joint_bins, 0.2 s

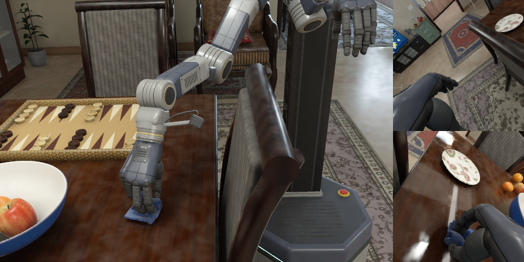R joints 38 52 -20 41 21 -58 -8, 628 -494 772, -6 2 -100, 95 -30 -7, 23, tips 15 28 124, 23 66 125, 6 66 125, -10 40 66, -21 39 60. L joints -84 72 48 100 -73 -96 -2, 424 -61 1057, 0 0 -100, -100 0 0, 96, tips 15 12 123, 21 -106 124, 4 -106 125, -13 -107 122, -28 -104 102. Torso joints 536. Camera 1323 -343 1316, -88 -6 -47, -4 100 -5

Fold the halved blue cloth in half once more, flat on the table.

124 139 129 112 130 124 127 51 128 130 128 128 128 128 128 128 128 128 128 126 128 128 127 128 128 128 128 128 128 128 255 128 128 128 128 128 128 128 128 128 128 128 128 128 128 128 128
